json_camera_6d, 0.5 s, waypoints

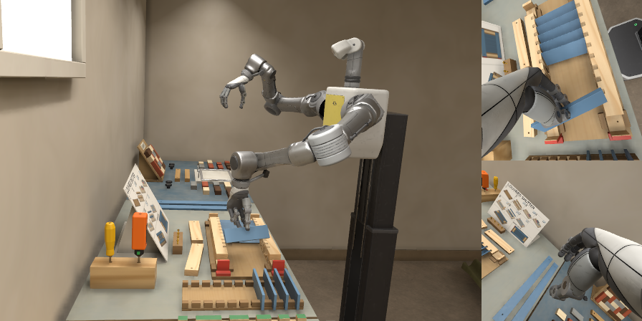R -33 -265 1987, -6 98 18, -94 0 -34, 62, tips 12 12 134, 25 90 136, 6 89 136, -11 90 131. L 17 236 1455, 21 92 -32, 44 -38 -82, 3, tips 17 -39 134, 26 -58 136, 7 -60 135, -11 -47 60. Base. Camera 1475, 6 -98 -18
{"right": {"position": [-0.033, -0.265, 1.987], "rotation": [0.337, 0.192, -0.922, -0.939, 0.002, -0.343], "gripper": 0.062, "thumb": [0.012, 0.012, 0.134], "index": [0.025, 0.090, 0.136], "middle": [0.006, 0.089, 0.136], "ring": [-0.011, 0.090, 0.131]}, "left": {"position": [0.017, 0.236, 1.455], "rotation": [0.876, -0.032, 0.481, 0.435, -0.380, -0.816], "gripper": 0.003, "thumb": [0.017, -0.039, 0.134], "index": [0.026, -0.058, 0.136], "middle": [0.007, -0.060, 0.135], "ring": [-0.011, -0.047, 0.060]}, "base": [0.000, 0.000, 0.000]}

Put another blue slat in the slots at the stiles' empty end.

{"right": {"position": [-0.033, -0.265, 1.987], "rotation": [0.337, 0.191, -0.922, -0.939, 0.002, -0.343], "gripper": 0.062, "thumb": [0.012, 0.012, 0.134], "index": [0.025, 0.090, 0.136], "middle": [0.006, 0.089, 0.136], "ring": [-0.011, 0.090, 0.131]}, "left": {"position": [0.015, 0.233, 1.518], "rotation": [0.973, -0.012, 0.229, 0.188, -0.528, -0.828], "gripper": 0.000, "thumb": [0.018, -0.053, 0.129], "index": [0.024, -0.051, 0.134], "middle": [0.006, -0.054, 0.132], "ring": [-0.011, -0.047, 0.060]}, "base": [0.000, 0.000, 0.000]}
